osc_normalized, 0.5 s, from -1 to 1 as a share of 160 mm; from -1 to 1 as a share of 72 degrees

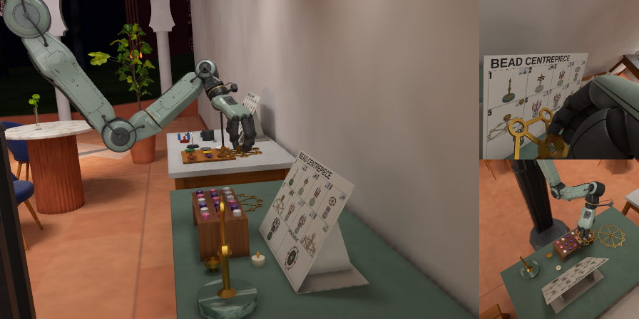R 657 -22 298, 2 -3 -100, 46 -89 4, 27, tips 20 32 148, 31 78 150, 8 78 149, -13 51 67. Camera 400 -1418 594, 17 96 -23, 98 -19 -5

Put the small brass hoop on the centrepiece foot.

[-0.311, -0.509, 0.098, -0.003, -0.003, -0.005, 0.78, -0.007, 0.001, -0.004, 0.000, 0.000, 0.000, 0.000, 0.000, 0.000, 0.000, 0.000, 0.000]
